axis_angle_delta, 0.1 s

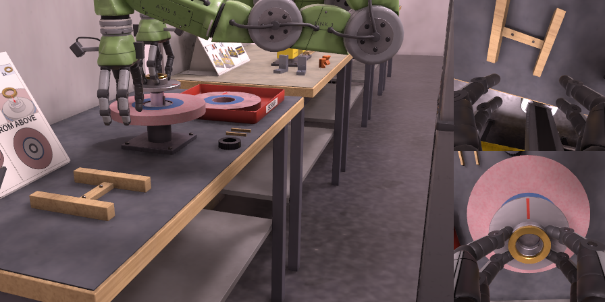R 621 3 180, -1 0 -100, -1 100 0, 40, tips 19 -28 146, 18 28 146, -18 28 146, -18 -28 146. L 515 327 180, 0 0 -100, 29 -96 0, 80, tips 18 48 147, 18 -48 147, -18 -48 147, -18 48 147. Base. Camera -48 1185 439, 35 -88 -33, -93 -37 -2

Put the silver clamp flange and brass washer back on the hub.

right position: 0.0 0.0 0.1; rotation: 0.27 -0.96 0.12 0.1; gripper: 2.5; thumb: -0.1 2.9 -1.2; index: 0.2 -4.1 -2.0; middle: 0.2 -4.0 -1.8; ring: 0.2 4.0 -1.9
left position: -0.1 0.0 0.0; gripper: 7.9; thumb: 0.0 0.0 0.0; index: 0.0 0.1 0.0; middle: 0.0 0.0 0.0; ring: 0.0 -0.1 0.0
